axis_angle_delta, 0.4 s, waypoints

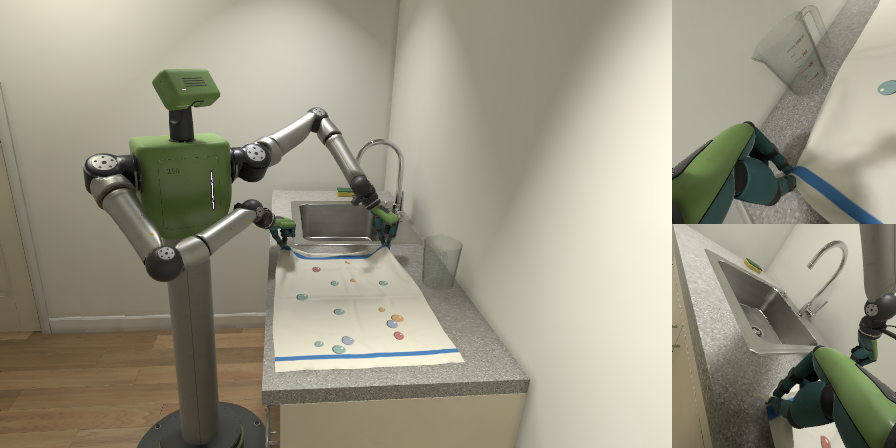R 144 300 59, -9 26 -96, -30 91 27, 0, tips 15 39 125, 19 51 126, 6 45 63, -10 43 56, -22 42 51. L 294 632 58, 4 4 -100, -81 -58 -5, 0, tips 15 -37 125, 17 -51 126, 7 -45 63, -10 -43 56, -22 -42 51. Camera 1493 -336 701, -79 50 -36, 52 86 4

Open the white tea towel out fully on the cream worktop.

right position: -2.3 1.1 -3.1; rotation: -0.85 -0.53 0.04 1.2; thumb: 0.2 1.4 -0.5; index: 0.0 -1.4 -0.6; middle: 0.0 0.0 0.0; ring: 0.0 0.0 0.0; little: 0.1 -0.1 0.1
left position: -2.4 1.1 -3.2; rotation: -0.54 0.84 0.02 2.4; thumb: 0.1 -1.4 -0.5; index: 0.2 1.5 -0.6; middle: 0.0 0.0 0.0; ring: 0.0 0.0 0.0; little: 0.1 0.1 0.1
